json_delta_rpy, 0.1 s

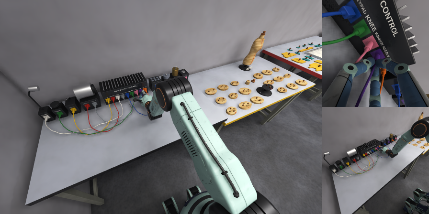R 746 56 47, 98 5 -19, 14 -85 50, 2, tips 0 -10 149, 6 6 147, -9 4 149. Base. Camera 45 181 681, 62 -24 -75, -37 -93 0

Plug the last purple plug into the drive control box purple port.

{"arm": {"position": {"x": 0.2, "y": -0.4, "z": 0.1}, "grip": 0.00, "thumb": {"thumb_x": 0.0, "thumb_y": -1.7, "thumb_z": -0.7}, "index": {"index_x": 3.4, "index_y": -2.9, "index_z": 0.5}, "middle": {"middle_x": -3.5, "middle_y": 3.8, "middle_z": 1.1}}}
